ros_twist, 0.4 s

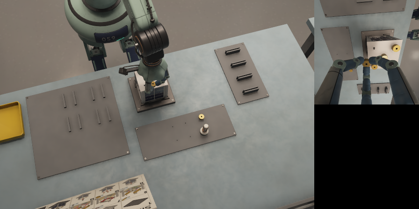R 435 74 161, 0 0 -100, -83 56 0, 14, tips 0 -15 145, 12 7 145, -13 7 146. Base. Camera 934 -64 1136, -39 12 -91, 29 96 0

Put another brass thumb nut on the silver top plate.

twist: {linear: {x: -0.050, y: -0.052, z: -0.019}, angular: {x: 0.00, y: 0.00, z: 1.07}}
gripper: {position: 0.000}
thumb: {thumb_x: 0.000, thumb_y: 0.000, thumb_z: 0.000}
index: {index_x: 0.000, index_y: 0.000, index_z: 0.000}
middle: {middle_x: 0.000, middle_y: 0.000, middle_z: 0.000}
cmd_vel: {linear: {x: 0.000, y: 0.000}, angular: {z: 0.000}}
